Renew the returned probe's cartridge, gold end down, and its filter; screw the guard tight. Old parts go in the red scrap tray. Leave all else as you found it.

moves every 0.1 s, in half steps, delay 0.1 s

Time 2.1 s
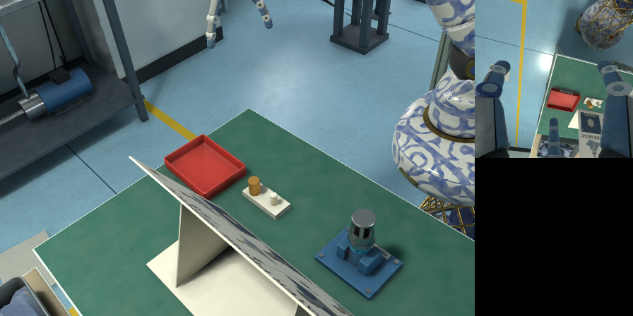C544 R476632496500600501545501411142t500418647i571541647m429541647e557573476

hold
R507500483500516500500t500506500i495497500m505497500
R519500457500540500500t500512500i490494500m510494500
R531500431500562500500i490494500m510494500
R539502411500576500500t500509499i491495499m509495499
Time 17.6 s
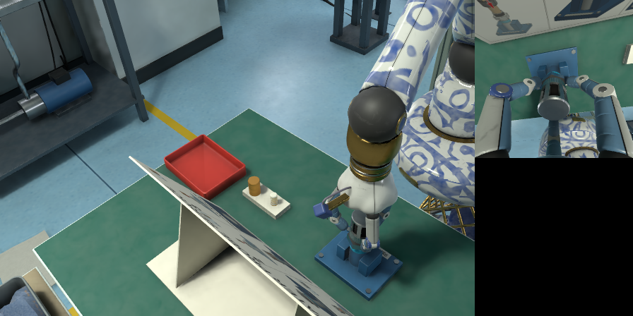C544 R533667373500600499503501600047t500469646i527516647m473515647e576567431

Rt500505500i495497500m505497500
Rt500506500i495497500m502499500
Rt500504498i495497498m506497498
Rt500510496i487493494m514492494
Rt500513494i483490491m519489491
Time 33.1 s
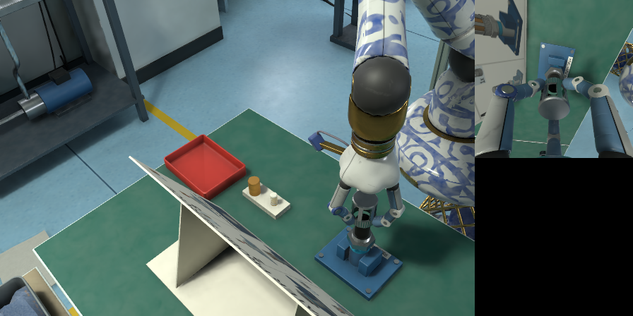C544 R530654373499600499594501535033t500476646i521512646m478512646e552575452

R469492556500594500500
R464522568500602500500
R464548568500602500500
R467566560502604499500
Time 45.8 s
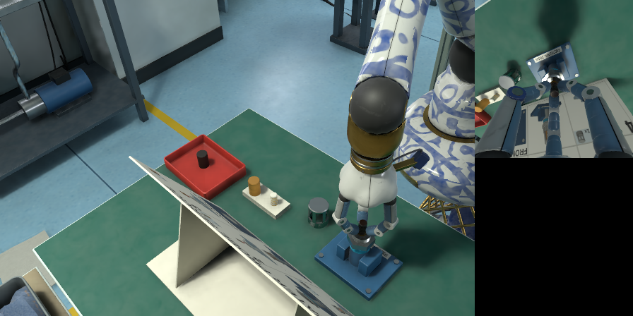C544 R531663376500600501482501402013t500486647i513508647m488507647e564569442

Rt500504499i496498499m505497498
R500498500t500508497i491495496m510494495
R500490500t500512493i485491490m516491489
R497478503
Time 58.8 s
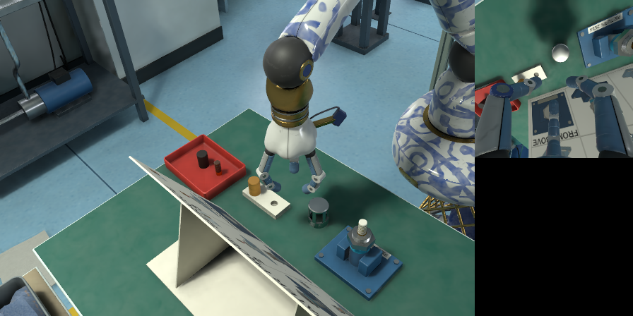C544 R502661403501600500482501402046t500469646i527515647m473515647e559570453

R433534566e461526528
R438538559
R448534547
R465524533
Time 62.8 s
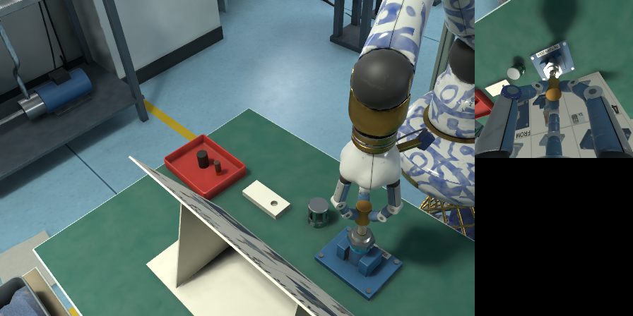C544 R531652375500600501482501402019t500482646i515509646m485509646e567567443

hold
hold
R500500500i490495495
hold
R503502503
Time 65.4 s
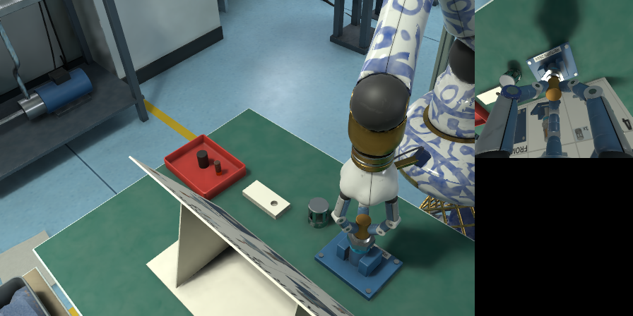C544 R531662376500600501482501402019t500482646i515509646m485509646e565569442

hold
Rt500508496i489494494m512494494
Rt500504499i495497498m505497498
Rt500499500i501500500m500501500
Ri501501500m499501500
Rt500498500i501501500m499501500
Rt500498500i502501500m498501500
Rt500496500i503502500m497502500
Rt500494500i506503500m494503500
hold
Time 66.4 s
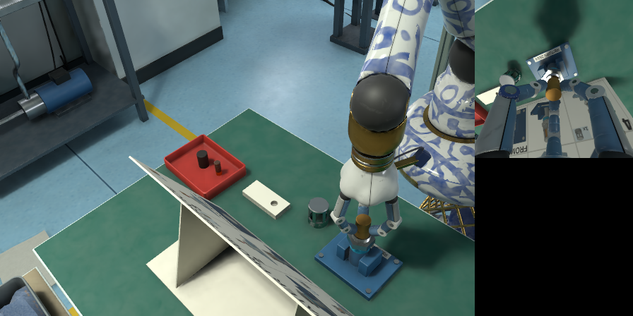C544 R531662376500600501482501402026t500478646i518511646m483511646e565569442

Rm496502500
hold
R498482501
R498460501t500498500i502501500m498501500
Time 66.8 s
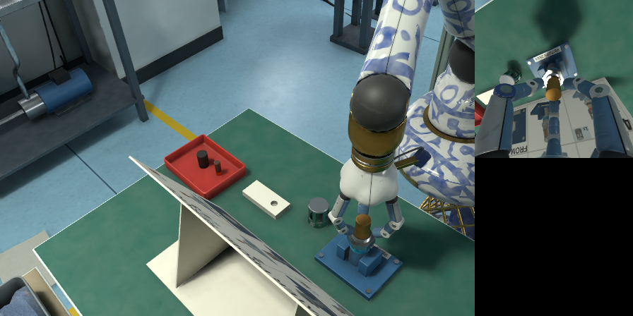C544 R531662376500600501482501402036t500474646i522513646m478513646e565569442

R495452510t500493500i507504500m493503500
R489456520t500490500i509505500m491505500
R477476541
R467502560
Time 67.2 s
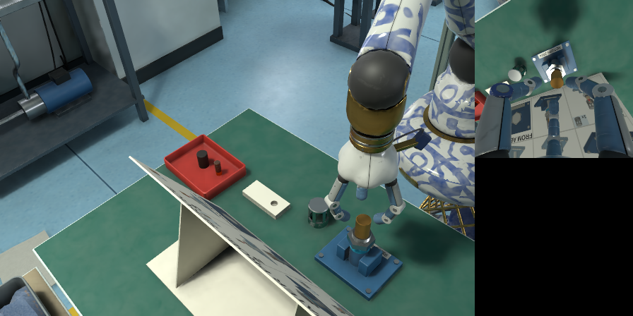C544 R530653378500600500482501402048t500468646i528516646m472516646e569566445

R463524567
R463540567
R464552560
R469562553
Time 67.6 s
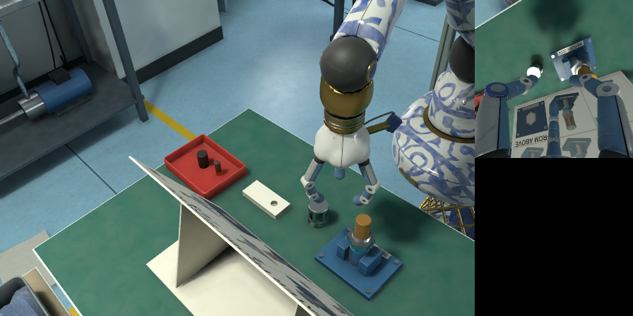C544 R522657391501600500482501402057t500463646i532518646m468519646e569565450

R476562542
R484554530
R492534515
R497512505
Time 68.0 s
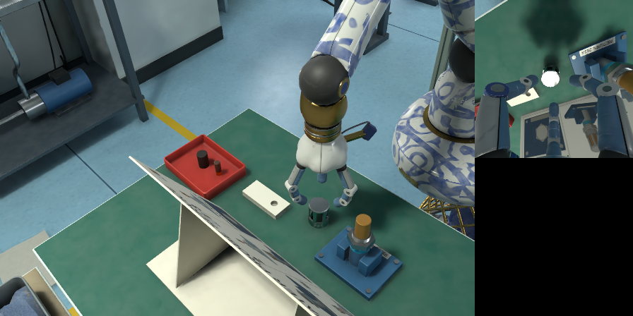C544 R516670401501600501482501402058t500463646i532518646m468519646e564567452

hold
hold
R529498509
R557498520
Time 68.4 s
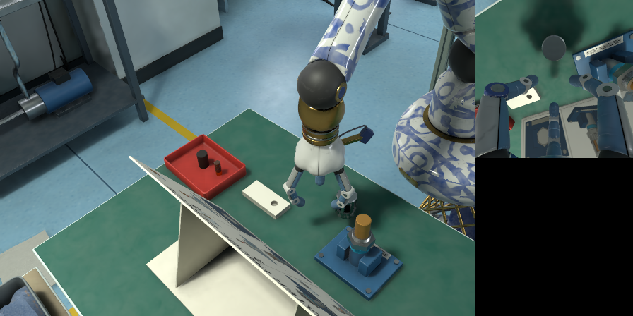C544 R516672401500600501482501402058t500463646i532518646m468519646e563568452

R566498525
R559500523
R536500514
hold
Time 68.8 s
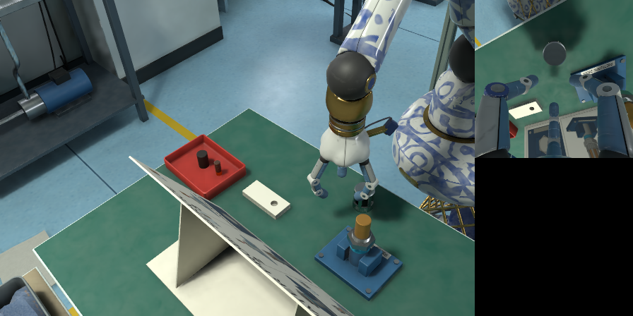C544 R529672406500600500482500402058t500463646i532518646m468519646e575562454

R500500500
hold
R504500502
R518500506
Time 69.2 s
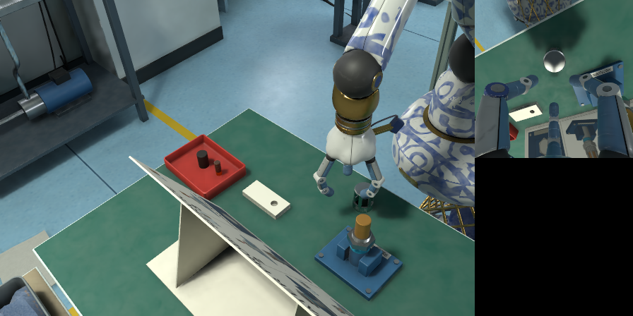C544 R530672407500600501482501402058t500463646i532518646m468519646e576562454

R535500510
R543498513
R539498514
R523500509
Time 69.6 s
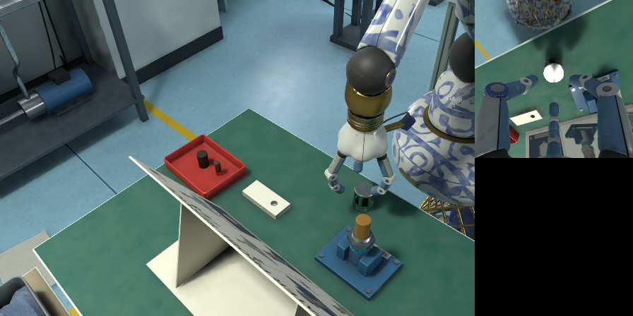C544 R537672409500600501482501402058t500463646i532518646m468519646e582560455

hold
R500500500
hold
R500502500
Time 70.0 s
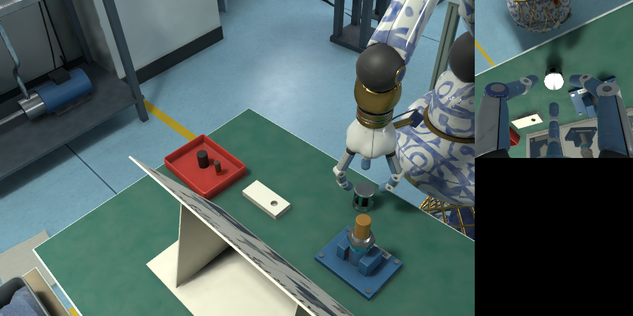C544 R540672410500600501482501402058t500463646i532518646m468519646e586559455

R500518500
R500534500
R497544500
R497548500
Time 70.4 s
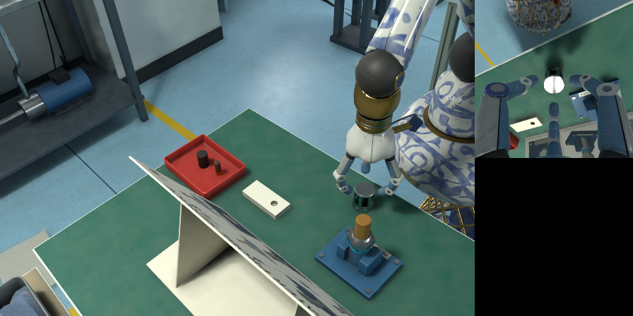C544 R540676410501600501482501402058t500463646i532518646m468519646e582560454

R499546498
R500540497e462514496
R500528500e473510499
R501518502t500502500i498499500m502499500
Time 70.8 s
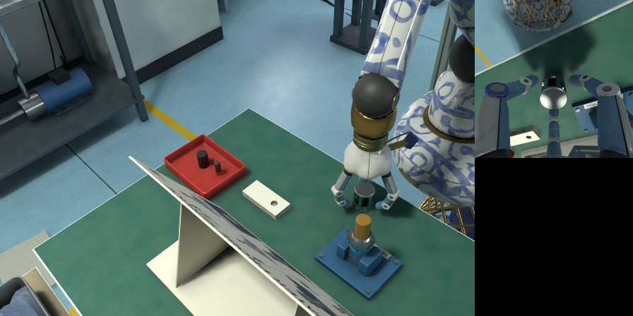C544 R539686410501600501482501402058t500463646i532518646m468519646e573563453

R502510499t500507500i493496500m507496500
Rt500511500i490495500m510494500
Rt500511500i490495500m510494500
Rt500501500i498499500m503498500
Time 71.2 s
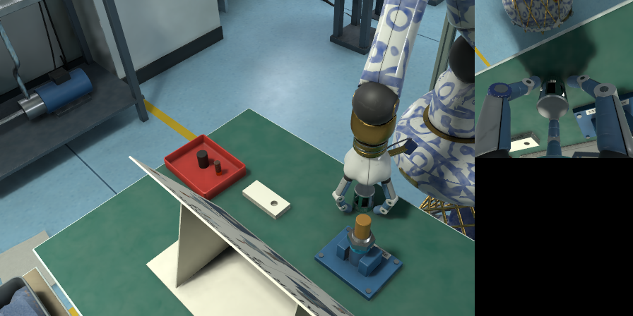C544 R539688410500600501482501402046t500469646i527515646m473516646e570564452

R500500500t500506497i491494496m509495496
Rt500513494i483490491m516490491
Rt500516493i479488489m520488489
R500488500t500517492i478488488m521488488
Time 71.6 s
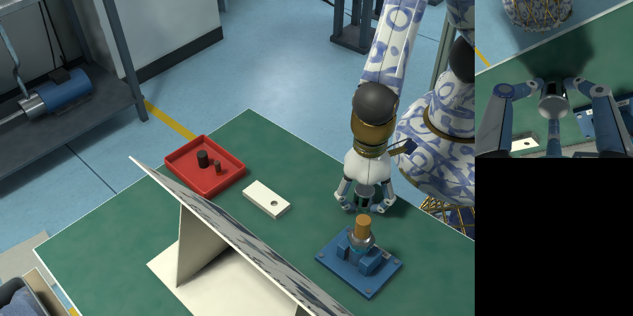C544 R539689410500600501482501402034t500474645i522512645m479512645e570564452

R500474500500494500500t500518492i478487488m522488488
R499446498500468500500
R495420491500438500500
R492410478500416500500
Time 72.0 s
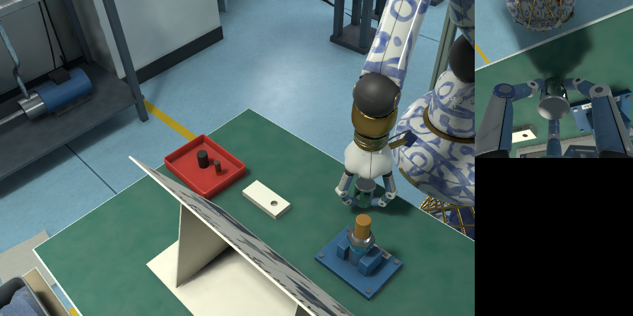C544 R539682409500600501493501400033t500475645i521512645m480512645e575562454

R491412463500402500500
R489416451500396500500
R486420444502394499500
R482430431502394499500
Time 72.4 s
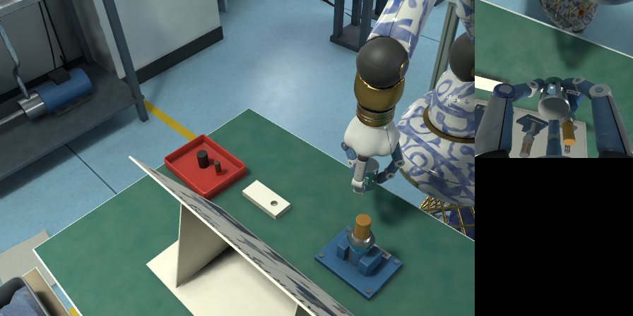C544 R537663401499600500559501419033t500475645i522512645m480512645e583560456

R479444420499394498500
R476462415499394498500i477488487m521487488e406538486
R478482416500396500500e402548476
R482506433498408501500e422546475
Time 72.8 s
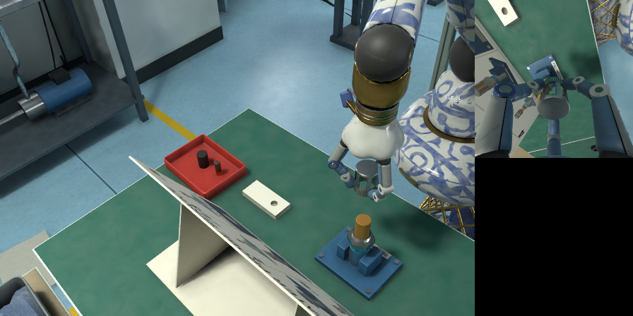C544 R533650383500600500599500487033t500475645i521512645m480512645e568565454

R490524458498426501500
R496524480498458501500
R499516493498486501500
hold
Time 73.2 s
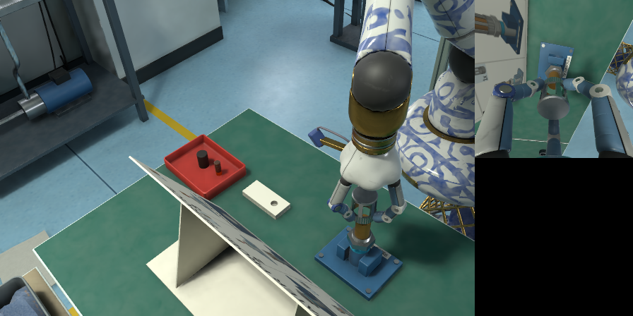C544 R531654372500600500592500540033t500475645i521512645m480512645e556573449

hold
R498500501
hold
R500500500
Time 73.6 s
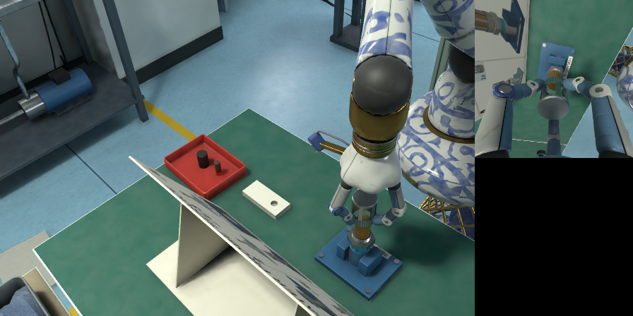C544 R531655372499600500591501541033t500475645i521512645m480512645e556573449

R503504500
R506510500
R506522500
R503536500
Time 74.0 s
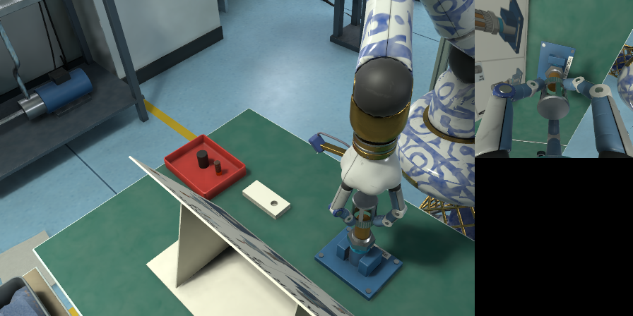C544 R531656372499600500591501541033t500475645i521512645m480512645e555573449

R500538500
R500534503
R500526503
R501520502
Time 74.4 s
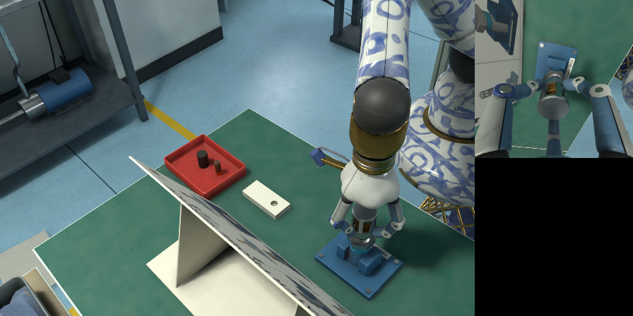C544 R532664372499600500591501541033t500475645i521512645m480512645e553575448

R501510502
hold
hold
R502502499499542498500
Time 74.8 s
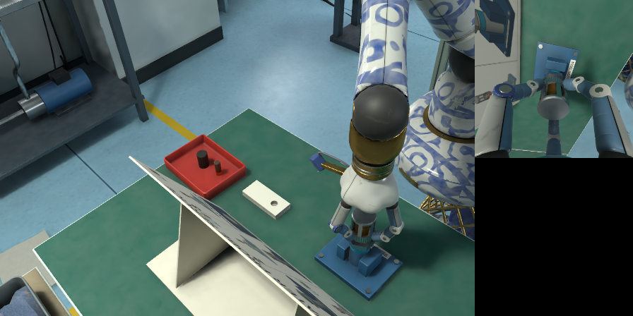C544 R532666373499600500591501541033t500475645i521512645m480512645e553576448

R502502499499586498500
R502504499500606500500i477489488
R502504499502614499500
R502504499502618499500
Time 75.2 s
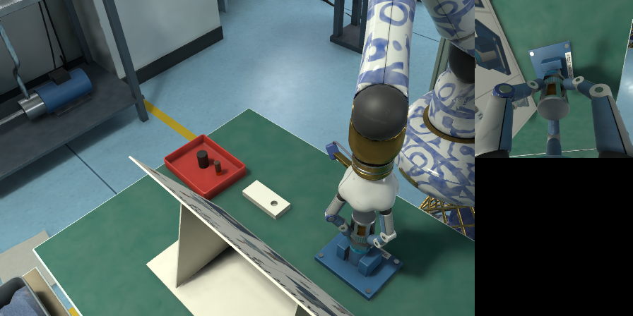C544 R531666373499600500599501490033t500475645i521512645m480512645e557573446

R502504499500618500500
R503504500500620500500
R503504500500620500500
R503504500500618500500
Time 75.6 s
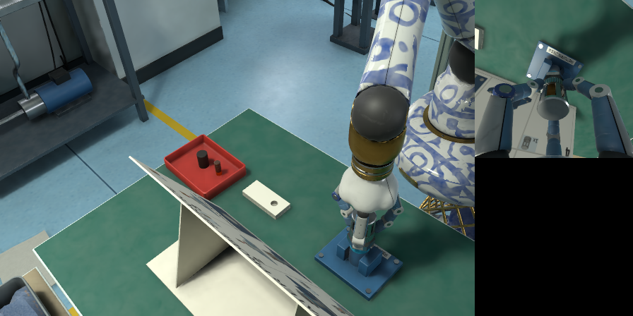C544 R531667375499600501554501416033t500475645i521512645m479511645e563570441

R503504500499618498500
R503504500499620498500e512496490
R503504500500618500500
R503502500500618500500
